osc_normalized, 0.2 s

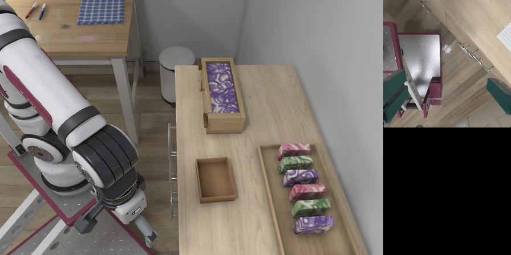R 297 -332 1062, 0 0 -100, 0 -100 0, 120. Camera 203 -562 1663, 48 39 -79, 67 -74 4

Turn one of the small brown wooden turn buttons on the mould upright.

[-0.002, -0.002, -0.003, 0.000, 0.000, 0.000, -0.90]
